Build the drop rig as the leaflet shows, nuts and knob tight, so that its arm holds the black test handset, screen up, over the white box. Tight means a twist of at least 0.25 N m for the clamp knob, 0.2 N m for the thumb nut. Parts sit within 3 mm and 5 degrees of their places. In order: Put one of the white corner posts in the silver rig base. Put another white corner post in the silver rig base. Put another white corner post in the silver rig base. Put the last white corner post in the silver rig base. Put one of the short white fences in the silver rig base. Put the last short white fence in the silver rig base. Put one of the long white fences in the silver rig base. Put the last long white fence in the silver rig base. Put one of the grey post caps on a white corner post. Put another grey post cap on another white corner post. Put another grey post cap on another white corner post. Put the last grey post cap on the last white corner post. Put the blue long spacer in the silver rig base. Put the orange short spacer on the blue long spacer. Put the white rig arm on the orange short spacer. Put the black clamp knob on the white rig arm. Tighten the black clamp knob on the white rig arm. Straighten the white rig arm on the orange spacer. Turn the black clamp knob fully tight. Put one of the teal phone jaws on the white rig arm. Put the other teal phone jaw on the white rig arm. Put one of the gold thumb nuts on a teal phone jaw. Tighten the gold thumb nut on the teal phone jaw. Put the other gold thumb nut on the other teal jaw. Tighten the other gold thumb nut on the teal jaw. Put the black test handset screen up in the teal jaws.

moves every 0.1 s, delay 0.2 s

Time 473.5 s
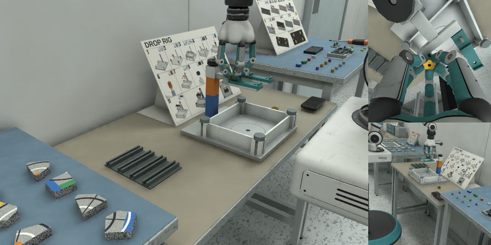C526 R536571477500600500573500432020t500482647i517494646m511515646r489514647l482494647e580455402

Ri501500500m500501500r500501500l500499500
Rt500499500l499500500
Ri501499500m500501500r500501500l499500500
Rt500498500i502499500m501502500r499501500l498499500
Rt500494500i505498500m504505500r496505500l494498500
Rr497505499l495498500
Rl497499500
Rr499504500
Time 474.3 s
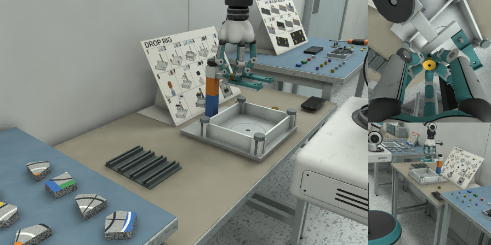C526 R536571477500600500573500432029t500477647i521493646m513518646r486518647l477492647e580455402

Rr500502501
Rr500500501
Ri501500501r500499500l500501500
hold
R501499500500491500500i501500500
R501499500500479500500
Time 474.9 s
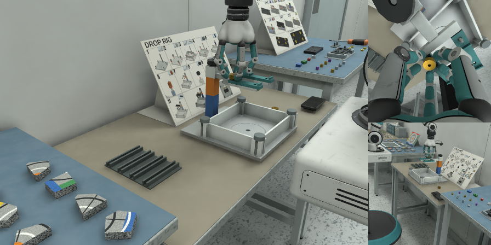C526 R536571477500600500573500432036t500475647i523492646m515521646r485521647l475492647e580455402

R501499500500466500500
R502499500500455500500
R502499500500449500500r502501500
R501499500500448500500r501500500
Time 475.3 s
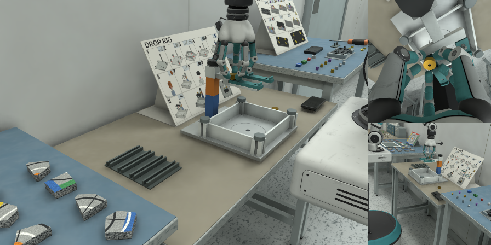C526 R536571477500600500593500464035t500475647i524492646m515521646r484520647l475492647e580455402

R500499499500448500500
R501499499500448500500
R501499499500448500500
R501500500500448500500
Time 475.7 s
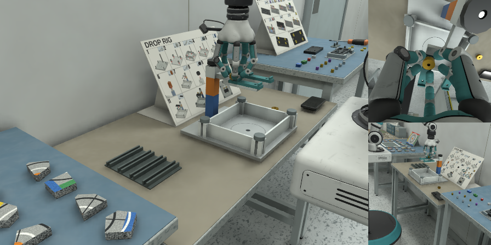C526 R536571477500600500595500531035t500475647i524492646m515521646r485521647l475492647e580455402

R500500500500448500500
R501500500500448500500
R501499499500448500500
R501499499500448500500
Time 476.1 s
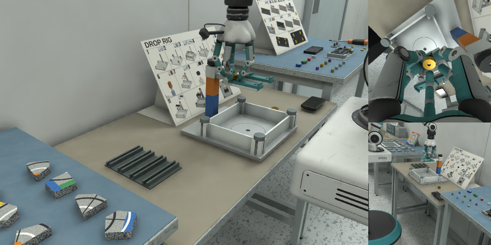C526 R536571477500600500545500589035t500475647i524492646m515521646r485521647l475492647e580455402

R501499499500448500500
R501499499500448500500
R501499500500448500500
R501499500500448500500
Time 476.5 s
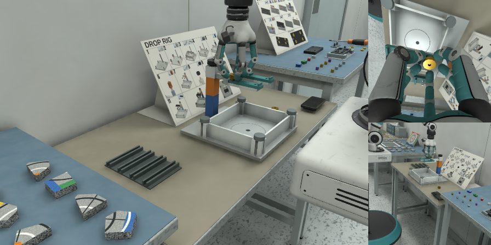C526 R536571477500600500469500595035t500475647i524492646m515521646r485521647l475492647e580455402

R501499500500448500500
R501499500500448500500
R501499500500448500500
R501499500500448500500
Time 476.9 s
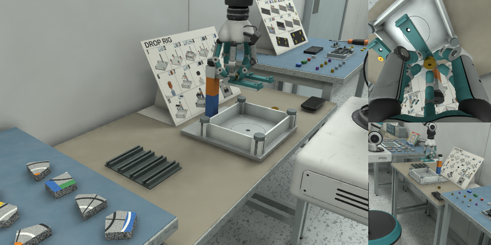C526 R536571477500600500411500545035t500475647i524492646m515521646r485521647l475492647e580455402

R500499499500448500500
R501500499500448500500
R501500499501448500500
R501499500501448500500
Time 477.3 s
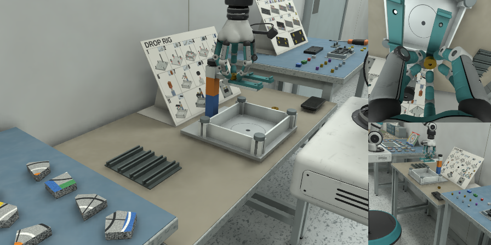C526 R536571477500600500408500460035t500475647i524492646m515521646r485521647l475492647e580455402

R501498499500448500500
R501499499500448500500
R501500500500448500500
R501499500500454500500
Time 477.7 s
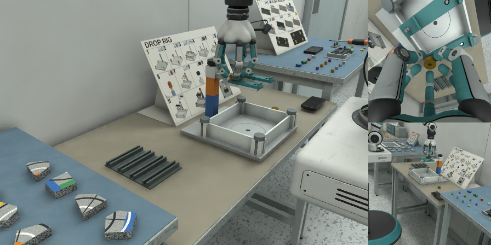C526 R536571477500600500454500411035t500475647i524492646m515521646r485521647l475492647e580455402

R501499500500464500500
R501499500501477500500
R501499500500490500500
R501499499500497500500
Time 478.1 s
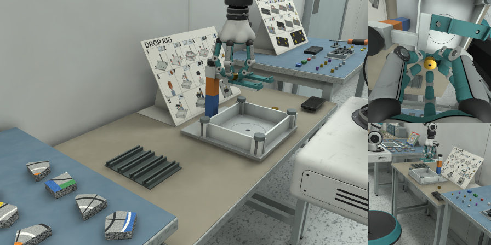C526 R536571477500600500520500402035t500475647i524492646m515521646r485521647l475492647e580455402

R501499500
hold
Rt500504499i497501500m498498500r502497500l504501500
Rt500506499i496501500m497497500r503496500l505501500
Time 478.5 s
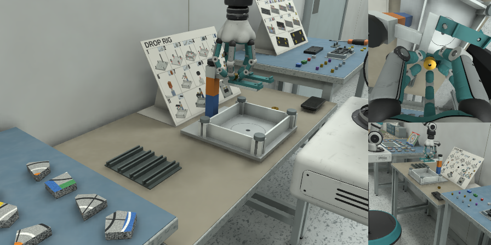C526 R536571477500600500529500404035t500475647i524492646m515521646r485521647l475492647e580455402

Rt500506500i496501500r503496500l505501500
Rt500504500i495501500m498496500r503495500l505501500
Rt500504500i495501500m498496500r503495500l505502500
Rt500505500i495502500m498496500r500499499l505502500
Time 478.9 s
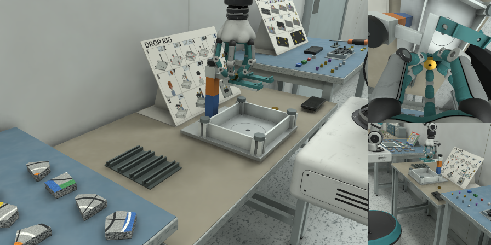C526 R536571477500600500529500404027t500480646i521493647m513519646r487518647l479493647e580455402

Rt500499500i495502500m497496500r500500499l506502500
Rt500502499i497501499m498498499r504495498l504501498
R501500499t500506496i492503495m495493495r508490495l509503494
Rt500510495i487504492m492489492r510486492l514504491
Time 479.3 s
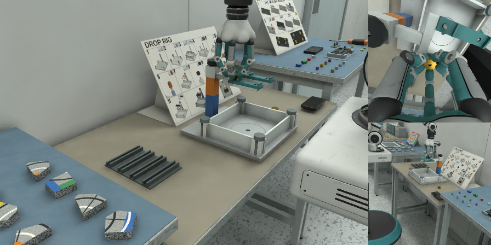C526 R536571477500600500529500404023t500482647i518494648m512516647r488517647l483495648e580455402

Rt500510495i485505491m491489492r510486491l515505491
Rt500510495
R501499499500506500500t500507496i490504494m494493495r508490493l511503494
R501499499500517500500r509490494
R501499499500531501500r508490494
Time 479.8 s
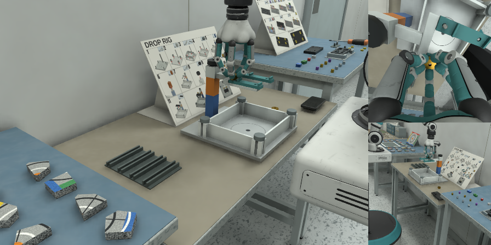C526 R536571477500600500529500404020t500483646i517494646m511515646r489514647l484495647e580455402

R501500499500543501500
R501500499500550500500i489506494m493493495r508489493
R501500499500552500500t500509496i488507493m492492494r509488492l513503493
R501500499500552500500t500511495i486507492m491490493r510486491l515504492
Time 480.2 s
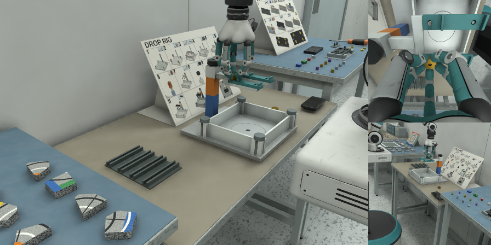C526 R536571477499600500486500401020t500483646i517493646m512514646r489515647l484495647e580455402

R501500499500552500500
R500500499500552500500
R500500499500552501500i486507492l515503492
R500499499500552501500
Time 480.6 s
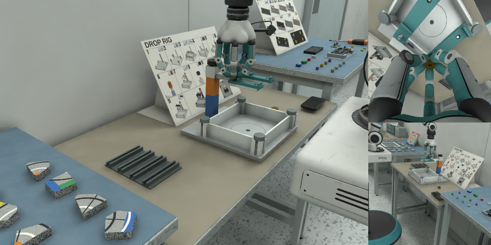C526 R536571477500600501421500439019t500483646i517493646m511514646r489514647l484495647e580455402

R500499499499553500500
R500499499499553500500
R500499500500552501500t500511494i487508492r511486490
R500499500501552501500
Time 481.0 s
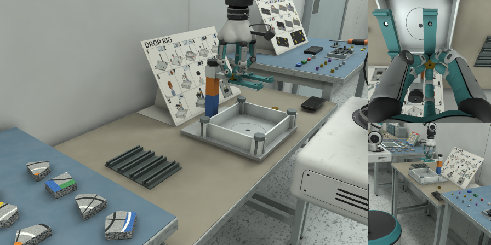C526 R536571477500600500401500513019t500483646i517493646m511514646r489514647l484495647e580455402

R500499500500552500500
R500499501500552500500
R500499501500552500500
R500499501500552501500
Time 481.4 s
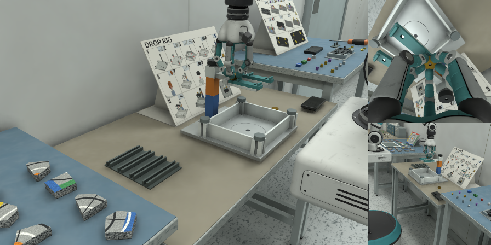C526 R536571476500600500439500579019t500483646i517494646m511514646r489514647l484495647e580455402

R500499501500553501500
R501499501501553500500
R501499501501552500500m492491494r512486490l514502492
R501499501500552500500
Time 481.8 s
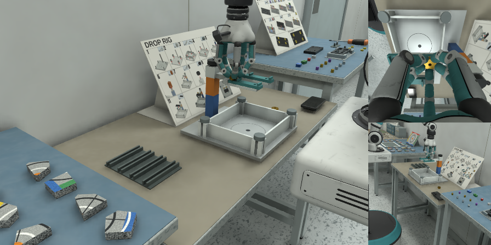C526 R535571476500600500513500599019t500483646i517494646m511514646r489514647l484495647e580455402

R501499501500547501500
R501499501500537500500
R502499501501524500500
hold
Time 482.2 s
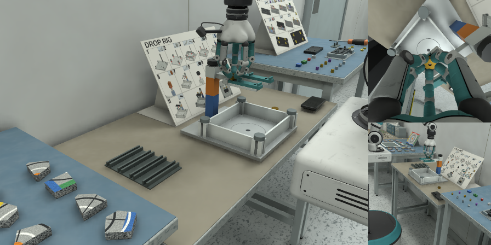C526 R535571476500600500578500563019t500483646i517494646m511514646r489514647l484495647e580455402

R501499500500502500500
hold
Rt500509495i489507494m493492496r511488491l511501495
R501499500500503500500t500508496i491506495m495494497r510489492l509500496
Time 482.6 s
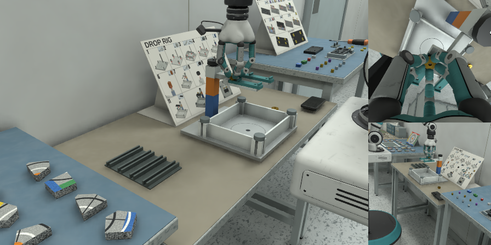C526 R535571477500600500589500545019t500483646i517494646m511515646r489514647l484495646e580455402

R501500500500508500500
R502500500500515501500m494494496
R502500501500522501500t500508495i490506494m494493495r511489491l510501495
R501500501500526500500t500510494i489507493m493492494r512487490l511502494
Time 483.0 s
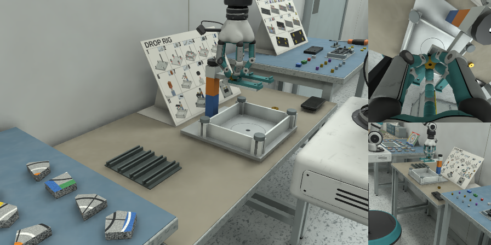C526 R535571477500600500593500537020t500483646i517494647m511515646r489514647l484494647e580455402

R501500500500527500500t500511494i487508492m492491494r513486489l513502493
R502500500500524500500l514502493
R502500500500519500500
R502500500500512500500t500510495i488508493m493492495r512487490l512501494
